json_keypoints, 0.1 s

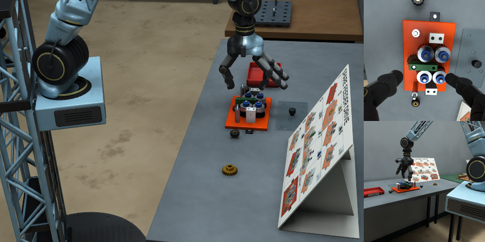R 634 -42 114, 3 -1 -100, 94 -35 3, 76, tips 0 -51 176, 30 123 158, 0 48 178, -30 121 160. Camera 208 -1664 949, 11 86 -50, 99 -15 -5
{"arm": {"points": [631.1, -40.6, 233.5, 589.6, -25.4, 112.1, 679.4, -58.9, 115.1], "thumb": [0.0, -50.7, 175.5], "index": [30.3, 123.2, 158.4], "middle": [0.0, 48.5, 178.1], "ring": [-30.3, 121.5, 159.9]}}

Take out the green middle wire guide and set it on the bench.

{"arm": {"points": [629.9, -40.8, 232.6, 586.8, -25.2, 111.6, 677.9, -58.8, 113.8], "thumb": [0.0, -51.7, 175.5], "index": [30.3, 125.2, 156.4], "middle": [0.0, 48.6, 178.1], "ring": [-30.3, 125.0, 156.4]}}
